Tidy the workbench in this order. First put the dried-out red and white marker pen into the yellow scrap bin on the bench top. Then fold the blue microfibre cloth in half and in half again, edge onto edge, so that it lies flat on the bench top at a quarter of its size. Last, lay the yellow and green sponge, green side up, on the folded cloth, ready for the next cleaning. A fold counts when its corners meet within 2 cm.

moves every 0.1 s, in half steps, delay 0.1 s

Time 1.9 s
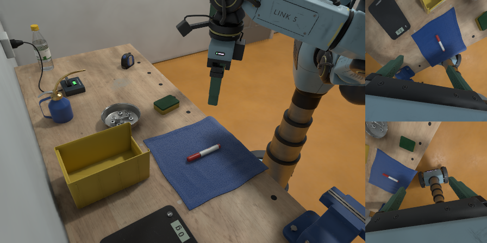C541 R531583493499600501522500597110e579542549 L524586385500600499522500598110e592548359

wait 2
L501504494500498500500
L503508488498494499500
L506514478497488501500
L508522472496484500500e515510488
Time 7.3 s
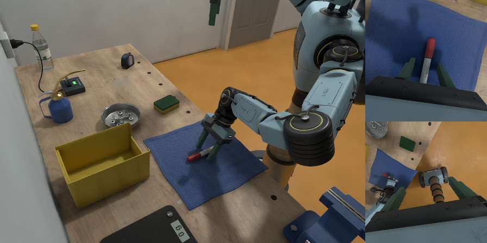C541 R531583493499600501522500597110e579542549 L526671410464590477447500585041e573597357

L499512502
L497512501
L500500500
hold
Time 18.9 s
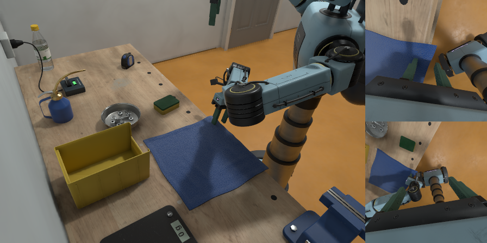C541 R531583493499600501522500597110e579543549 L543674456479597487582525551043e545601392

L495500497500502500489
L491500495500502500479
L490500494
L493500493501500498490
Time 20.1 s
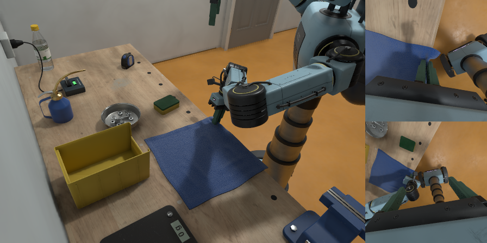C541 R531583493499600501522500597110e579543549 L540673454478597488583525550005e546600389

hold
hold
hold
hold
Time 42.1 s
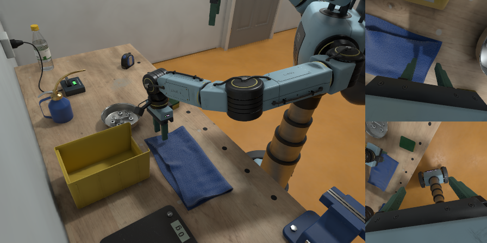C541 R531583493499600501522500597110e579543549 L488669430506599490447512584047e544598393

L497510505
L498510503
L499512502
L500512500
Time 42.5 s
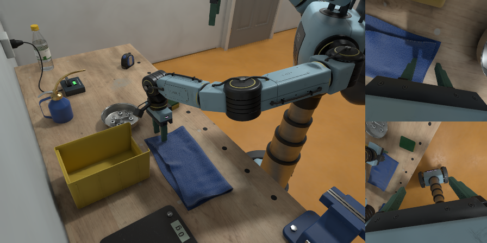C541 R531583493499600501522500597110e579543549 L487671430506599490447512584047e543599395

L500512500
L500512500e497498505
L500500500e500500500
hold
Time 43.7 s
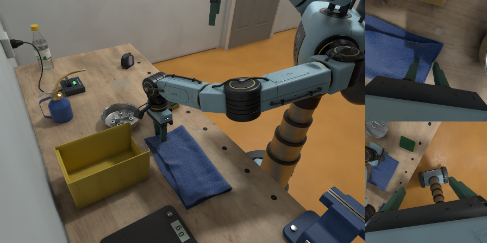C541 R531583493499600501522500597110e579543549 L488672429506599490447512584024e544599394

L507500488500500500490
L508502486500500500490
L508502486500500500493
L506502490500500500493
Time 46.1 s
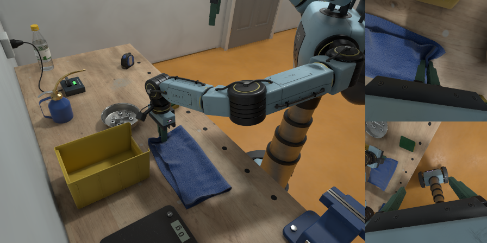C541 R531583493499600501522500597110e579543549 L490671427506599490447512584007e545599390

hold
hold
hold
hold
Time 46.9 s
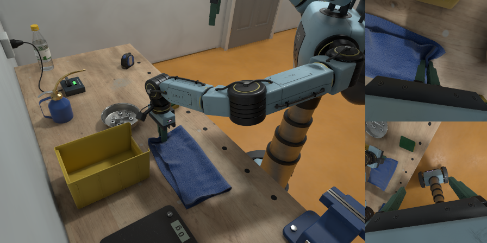C541 R531583493499600501522500597110e579543549 L490671427506599490447512584007e545599390

hold
hold
hold
hold
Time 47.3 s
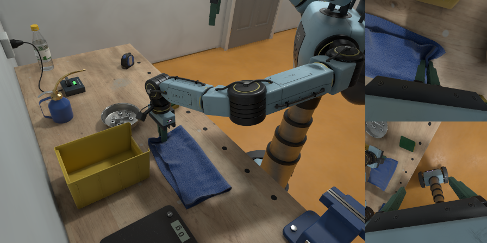C541 R531583493499600501522500597110e579543549 L490671427506599490447512584007e545599390

hold
hold
hold
hold
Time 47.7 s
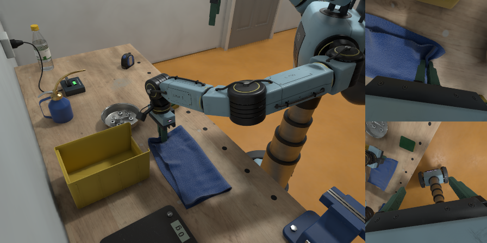C541 R531583493499600501522500597110e579543549 L490671427506599490447512584007e545599390

hold
hold
hold
hold
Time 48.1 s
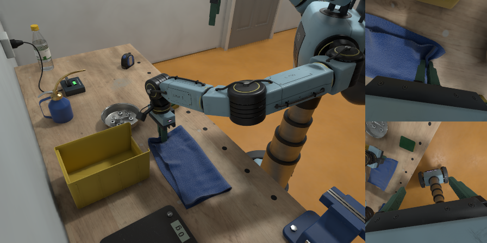C541 R531583493499600501522500597110e579543549 L490671427506599490447512584007e545599390

hold
hold
hold
hold
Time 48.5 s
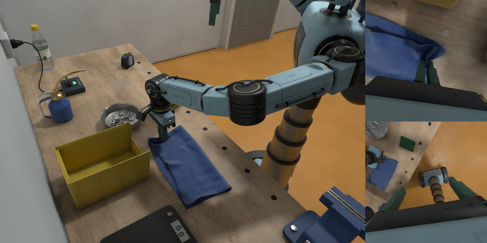C541 R531583493499600501522500597110e579543549 L490671427506599490447512584007e545599390

hold
hold
hold
hold
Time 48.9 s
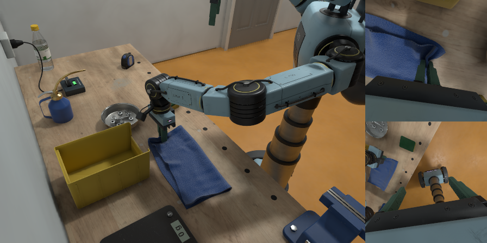C541 R531583493499600501522500597110e579543549 L490671427506599490447512584007e545599390

L499502497
L500490496
L502472492
L506452487
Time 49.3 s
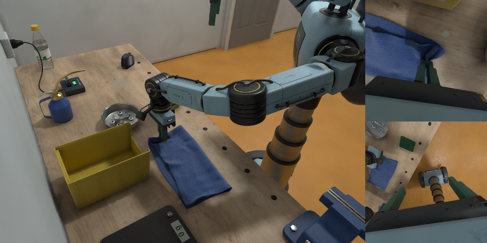C541 R531583493499600501522500597110e579543549 L490669426506599490447512584007e546597389

L508442486
L506460490
hold
L500500500
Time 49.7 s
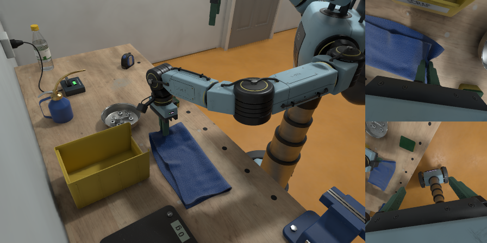C541 R531583493499600501522500597110e579543549 L492661424506599490447512584007e547594386

hold
hold
hold
hold
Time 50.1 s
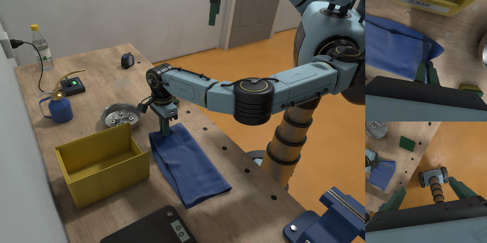C541 R531583493499600501522500597110e579543549 L492661424506599490447512584007e547594386

hold
L509480482505502503500
L517462464512502507500
L524450449517502510500
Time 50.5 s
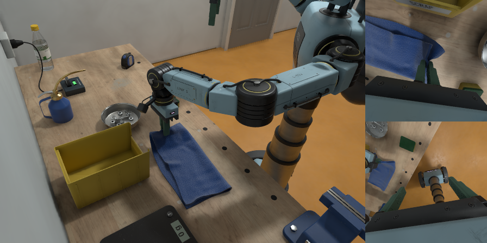C541 R531583493499600500522500597110e579543549 L493657420504600494448507585007e551593379

L530448443519504511500
L532448440519504514500
L531454437521504515500
L533462434522504514500
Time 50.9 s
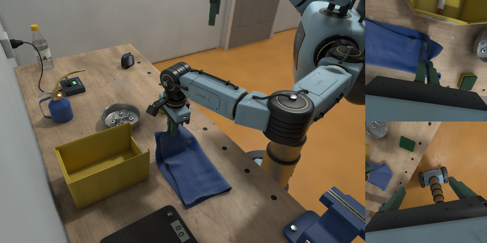C541 R531583493499600500522500597110e579543549 L500646408493599508450489586007e566590362

L534472432524506515500
L536490430523506516500
L537508429523504516500
L537524431522504514500
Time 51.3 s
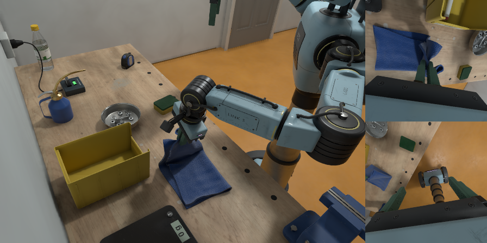C541 R531583493499600500522500597110e579543549 L508644393483595526456469584007e586590350

L535534435520504513500
L530540439520504513500
L526542446518502513500
L521538459511502509500
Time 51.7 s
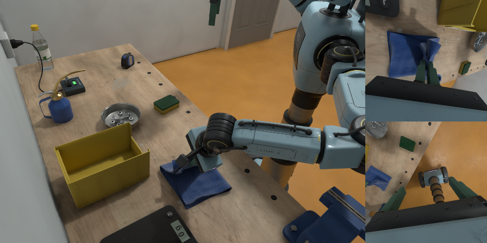C541 R531583493499600501522500597110e579543549 L515652380475588540462453580007e600589345

L517536468505502503500
L513536475503500502500
L511536478
Re502500501 L513538480502500501500e504510500
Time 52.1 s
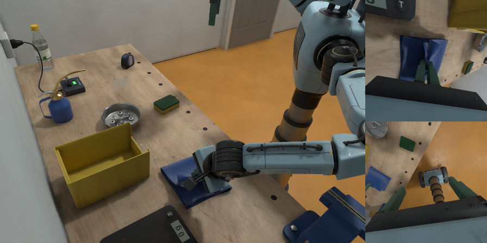C541 R531583493499600501522500597110e579543549 L518660374473586543464450578007e603589344

L511536481
L509536482502500501500
L509534485
L505520489
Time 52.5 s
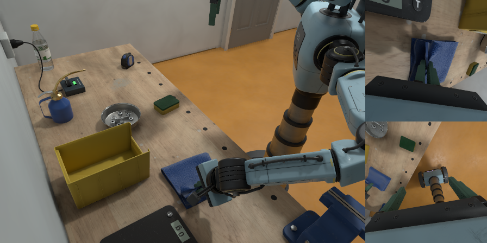C541 R531583493499600501522500597110e579543549 L520668370473586544464448578007e603590344

hold
L500500500
hold
L499500502502502501507
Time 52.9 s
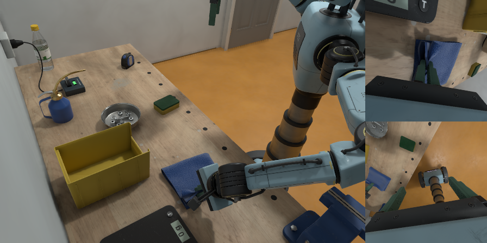C541 R531583493499600501522500597110e579543549 L520668370473586544464449578007e603591344

L499498506
L496494510500500500519
L495492511
L498492508
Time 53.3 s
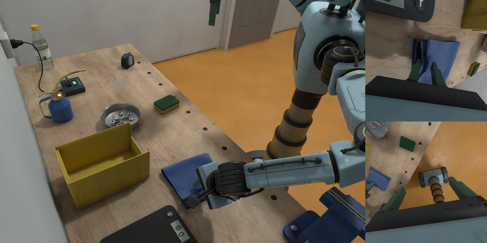C541 R531583493499600501522500597110e579543549 L519667371473585544464448578026e603590345

L508488486
L522484464500500500540
L526476457497500498540
L523466462491498495540
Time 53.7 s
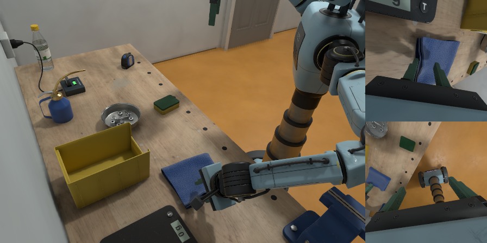C541 R531583493499600501522500597110e579543549 L523664366473586544464449578054e607590344

L514450478486498489540
L507440488479496485526
L504446493478496486500
L503460495483496490500
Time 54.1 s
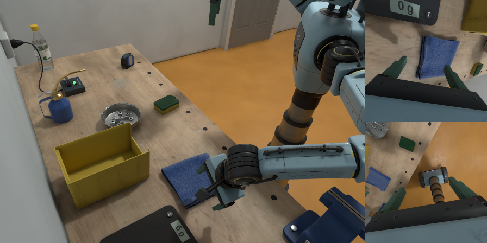C541 R531583493499600501522500597110e579543549 L525652362480593531458463583095e610588344

L502478497
hold
hold
hold
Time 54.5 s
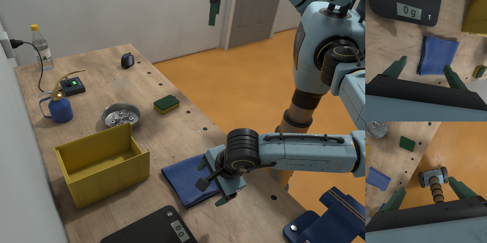C541 R531583493499600501522500597110e579543549 L525650362482594527456467584095e609587344

L492502525499498497500
L484502553496496495500
L476502577494496494500
L474502589494494494500
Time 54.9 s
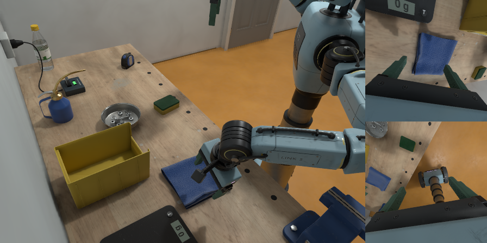C541 R531583493499600501522500597110e579543549 L522650372484596525454471584095e604588344

L473502598494492494500
L472502600494492494500
L471502602494494494500
L470502599494494494500
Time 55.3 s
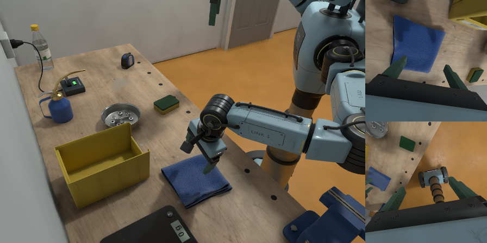C541 R531583493499600501522500597110e579543549 L516650392487597519448477582095e590591348

L472502600494492494500e417508536
L472502600494492494500
L470500599491492495500
L472502600493492493500
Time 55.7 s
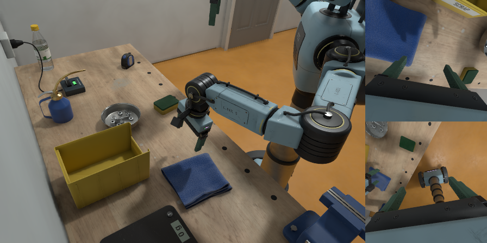C541 R531583493499600501522500597110e579543549 L510651414490599513442484580095e571592358

L472502600494494494500
L471502597494494494500
L471502597494492494500e427498582
L472502600494492494500
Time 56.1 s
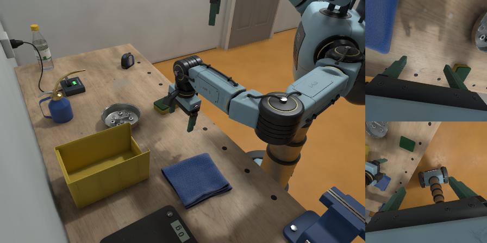C541 R531583493499600501522500597110e579543549 L503651435495600507437491577095e555594374

L472502600494494494500
L473504598494494494500
L472504600493492496500
L471510597493492496500
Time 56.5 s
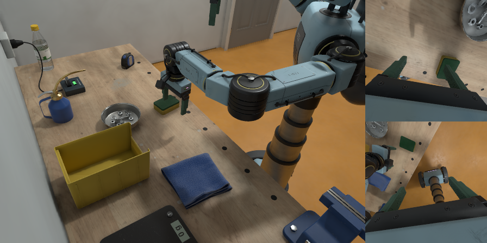C541 R531583493499600501522500597110e579543549 L497652457499600502433498574095e543594396

L475528588495496497500
L480544575e483518586
L484546556500500500500e491516565
L487534537
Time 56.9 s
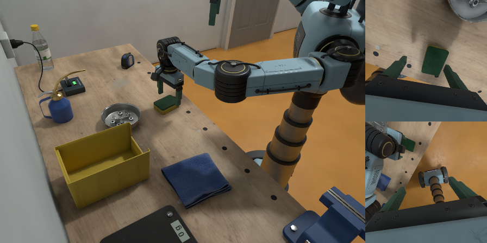C541 R531583493499600501522500597110e579542549 L493659473501600500431501573095e538597415

L494520517
hold
L501502498
hold
